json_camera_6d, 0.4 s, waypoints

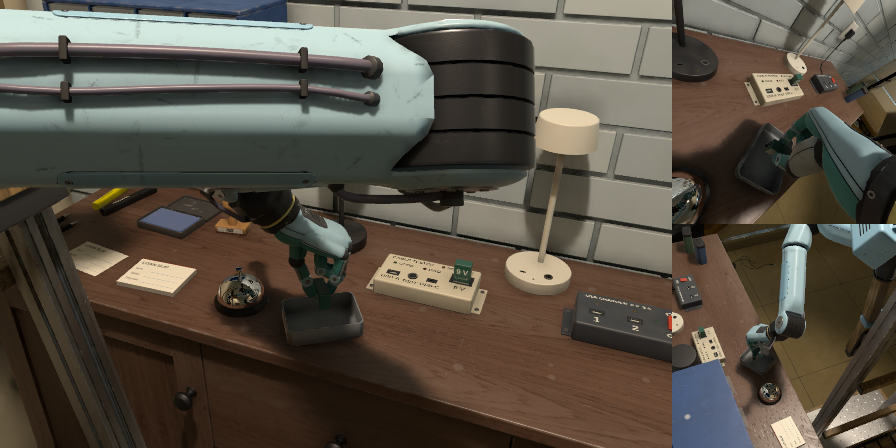R -21 89 841, 0 88 47, 97 -11 21, 3, tips 15 34 124, 16 59 125, 7 45 63, -10 43 56, -22 42 51. Camera 1347, 0 -88 -48
{"arm": {"position": [-0.021, 0.089, 0.841], "rotation": [-0.241, -0.460, 0.854, 0.970, -0.111, 0.214], "gripper": 0.003, "thumb": [0.015, 0.034, 0.124], "index": [0.016, 0.059, 0.125], "middle": [0.007, 0.045, 0.063], "ring": [-0.010, 0.043, 0.056], "little": [-0.022, 0.042, 0.051]}}

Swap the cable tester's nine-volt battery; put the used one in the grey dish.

{"arm": {"position": [-0.020, 0.103, 0.847], "rotation": [-0.241, -0.460, 0.854, 0.970, -0.111, 0.214], "gripper": 0.000, "thumb": [0.016, 0.034, 0.124], "index": [0.016, 0.058, 0.125], "middle": [0.007, 0.045, 0.063], "ring": [-0.010, 0.043, 0.056], "little": [-0.022, 0.042, 0.051]}}
